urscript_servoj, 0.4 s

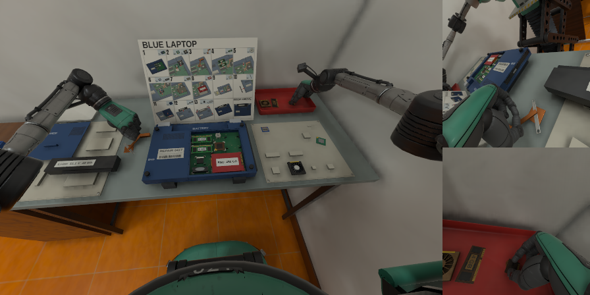R joints 86 41 -98 39 95 -34 29, 718 -414 -3, 11 26 -96, 91 -42 -1, 5, tips 15 33 124, 16 61 126, 7 45 63, -10 43 56, -22 42 51. L joints 68 31 -44 42 90 -109 -115, 536 276 2, -5 -8 -100, 52 85 -9, 0, tips 18 -39 106, 19 -51 108, 7 -44 68, -10 -41 60, -22 -41 55. Torso joints 235. Base. Head -6 46. Camera 137 -8 452, 59 -7 -80, -10 -100 1
servoj([1.4980, 0.7151, -1.7108, 0.6781, 1.6521, -0.5873, 0.5110]) # right
rq_move(243) # right
set_thumb([0.015, 0.033, 0.124]) # right
set_index([0.016, 0.061, 0.126]) # right
set_middle([0.007, 0.045, 0.063]) # right
set_ring([-0.010, 0.043, 0.056]) # right
set_little([-0.022, 0.042, 0.051]) # right
servoj([1.1785, 0.5403, -0.7682, 0.7295, 1.5628, -1.9001, -2.0072]) # left
rq_move(255) # left
set_thumb([0.018, -0.039, 0.106]) # left
set_index([0.019, -0.051, 0.108]) # left
set_middle([0.007, -0.044, 0.068]) # left
set_ring([-0.010, -0.041, 0.060]) # left
set_little([-0.022, -0.041, 0.055]) # left
set_torso([0.235])
set_base([0.000, 0.000, 0.0000])
set_head([-0.0999, 0.7982])

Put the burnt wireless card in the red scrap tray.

servoj([1.4955, 0.7114, -1.7106, 0.6727, 1.6525, -0.5860, 0.5075]) # right
rq_move(226) # right
set_thumb([0.015, 0.027, 0.124]) # right
set_index([0.015, 0.066, 0.126]) # right
set_middle([0.007, 0.044, 0.072]) # right
set_ring([-0.010, 0.042, 0.062]) # right
set_little([-0.021, 0.040, 0.058]) # right
servoj([1.1794, 0.5393, -0.7685, 0.7276, 1.5625, -1.9002, -2.0078]) # left
set_thumb([0.018, -0.041, 0.105]) # left
set_index([0.020, -0.050, 0.106]) # left
set_ring([-0.010, -0.042, 0.060]) # left
set_little([-0.021, -0.041, 0.054]) # left
set_base([0.000, 0.000, 0.0001])
